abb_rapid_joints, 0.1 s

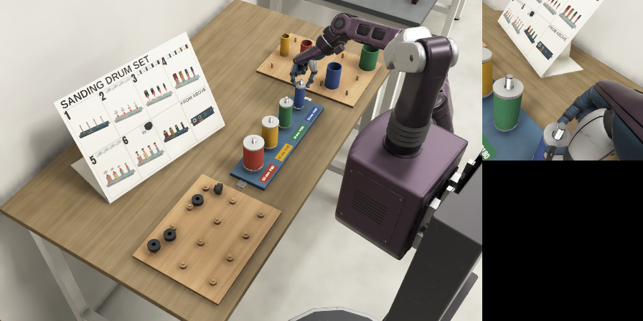R joints 63 68 -72 67 126 -60 -40, 505 -360 105, -17 34 -93, 87 50 3, 15, tips 12 20 104, 12 58 105, 5 37 53, -9 35 47, -18 35 43. Torso joints 731. Base. Camera -157 657 1107, 44 -50 -74, -75 -66 0
MoveAbsJ [63.1,67.7,-72.2,66.5,125.8,-60.4,-40.3], vmax, fine, tool0;
g_MoveTo 15.3;
Set_thumb [11.8,19.9,104.1];
Set_index [12.1,58.1,105.3];
Set_middle [5.3,37.5,53.0];
Set_ring [-8.9,35.5,47.0];
Set_little [-18.5,35.4,42.8];
Set_torso [731.0];
Set_base [0.0,0.0,0.0];

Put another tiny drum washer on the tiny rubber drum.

g_MoveTo 16.6;
Set_thumb [11.8,17.9,104.1];
Set_index [12.1,60.1,105.3];
Set_middle [5.2,37.5,52.9];
Set_ring [-9.0,35.6,46.8];
Set_little [-18.1,35.5,42.9];
